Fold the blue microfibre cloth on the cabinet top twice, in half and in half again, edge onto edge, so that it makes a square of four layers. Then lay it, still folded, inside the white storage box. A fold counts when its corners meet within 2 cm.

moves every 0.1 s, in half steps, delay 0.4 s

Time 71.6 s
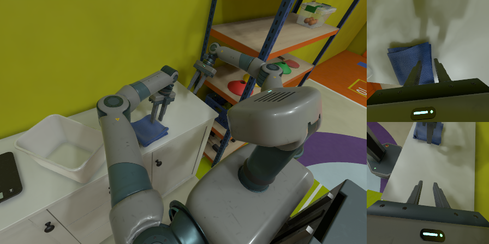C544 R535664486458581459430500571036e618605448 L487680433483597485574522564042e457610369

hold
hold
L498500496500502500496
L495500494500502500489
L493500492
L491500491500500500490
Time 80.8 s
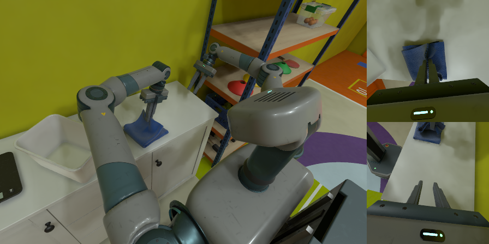C544 R535664486458581459430500571036e618605448 L478672426482597485574523564006e447598363

hold
L504502501504500498500
L508508503506500495500
L509514504509500491500
L508516503510500490500
L506518502511500488500
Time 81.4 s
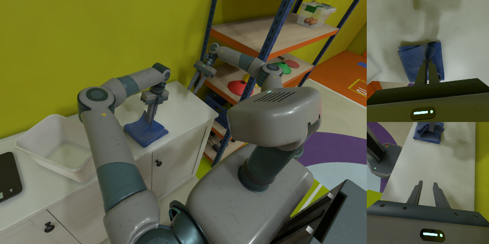C544 R535664486458581459430500571036e618605448 L480674427485598486574521564006e447600363

L504520501511500488500
L502522501511500488500
L501522498509500487500
L501514498
hold
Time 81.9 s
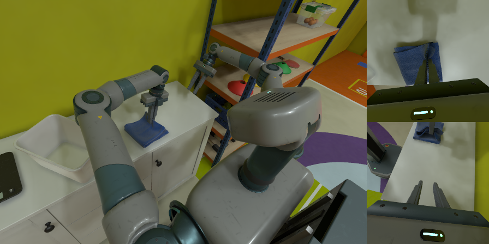C544 R535664486458581459430500571036e618605448 L481677428490599491575514565006e444602361

hold
hold
hold
hold
L501502498
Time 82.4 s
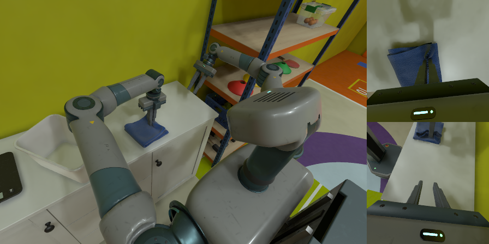C544 R535664486458581459430500571036e618605448 L481681428496600497576505565006e439606358

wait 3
L504498501504500498500
L509498504504502498516
L511498508506502495500
L513498509506500495515
L515498511
L516498509502498497519
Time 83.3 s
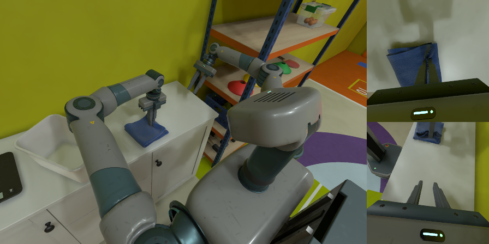C544 R535664486458581459430500571036e618605448 L482681429497600497576505565006e439606358

L516498509
L514494508501500498500
L508480506e512486507
L504462501
L495444494
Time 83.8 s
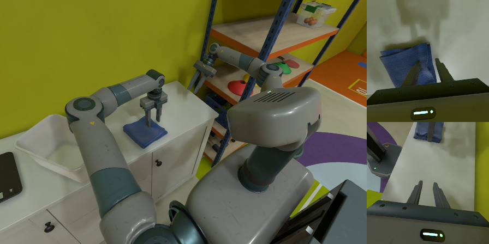C544 R535664486459581459430500571036e618605448 L484681431499600500576501565055e439607359

L489436482501500498500
L472446464508498493500
L456464445512494487500
L437480427517492480500
L425490413518492479500e371516381
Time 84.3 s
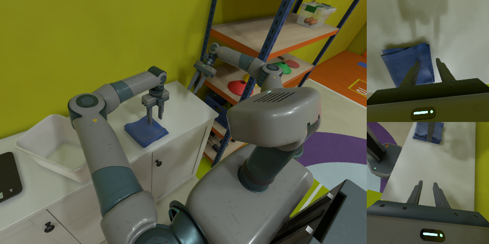C544 R535664486458581459430500571036e618605448 L486677432500600500576500565055e441603360

L423492409519492477500
L428494412518492479500
L441494425516494482500
L455496443511496485500
L473498466506498492500
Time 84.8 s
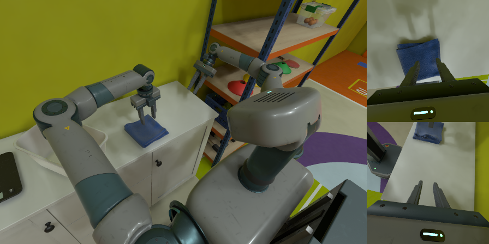C544 R535664486458581459430500571036e618605448 L477669422508599509573488567055e423602345

hold
hold
L498498496
hold
hold
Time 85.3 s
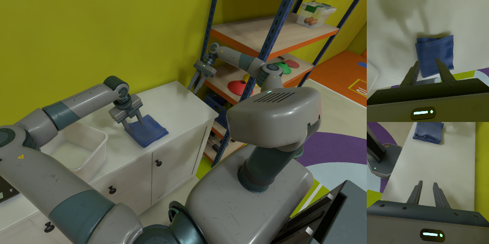C544 R535664486458581459430500571036e618605448 L465669408519596520568472568055e406606323

hold
hold
L501496498
hold
hold
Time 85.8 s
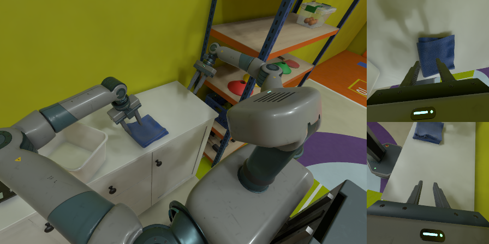C544 R535664486458581459430500571036e618605448 L465669407519596520568472568055e406606322

L498512499500502500500
L497530498500504500500
L495546496500508500500
L495552496500508500500
L498546496
L500540497500504500500
L500532497
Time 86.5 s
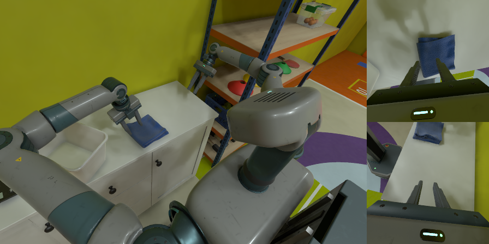C544 R535664486458581459430500571036e618605448 L465670407519596520568472568055e406607322

L500528497
L500518497
hold
hold
hold
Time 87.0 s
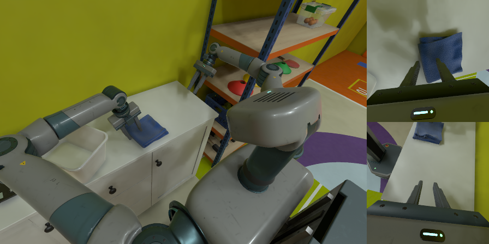C544 R535664486458581459430500571036e618605448 L464680407520596519571472565055e406613322

hold
L500502497
L501504498500500500491
hold
L501502498500500500490
hold
L500500497500500500490
